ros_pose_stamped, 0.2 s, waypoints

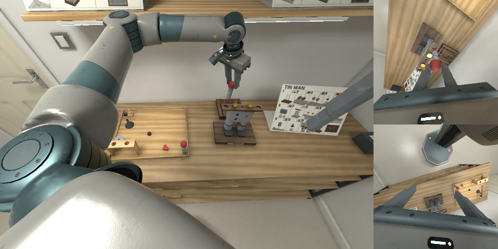R 410 -107 1360, -4 19 -98, -26 95 20, 128. L 713 216 1165, 33 -9 -94, 27 96 0, 34. Base. Head 36 51. Camera 118 46 1579, 50 37 -78, 59 -81 0
right_pose: {position: {x: 0.4095, y: -0.1073, z: 1.3602}, orientation: {x: 0.132, y: -0.986, z: -0.098, w: 0.005}}
right_gripper: {position: 0.1280}
left_pose: {position: {x: 0.7133, y: 0.2160, z: 1.1654}, orientation: {x: 0.132, y: 0.976, z: -0.024, w: 0.173}}
left_gripper: {position: 0.0345}
base: {forward: 0.0000, left: 0.0000, turn_left: 0.000}
head: {pan: 0.634, tilt: 0.888}

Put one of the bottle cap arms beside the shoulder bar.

right_pose: {position: {x: 0.4096, y: -0.1072, z: 1.3602}, orientation: {x: 0.132, y: -0.986, z: -0.098, w: 0.005}}
left_pose: {position: {x: 0.7132, y: 0.2165, z: 1.1404}, orientation: {x: 0.132, y: 0.976, z: -0.024, w: 0.173}}
left_gripper: {position: 0.0259}
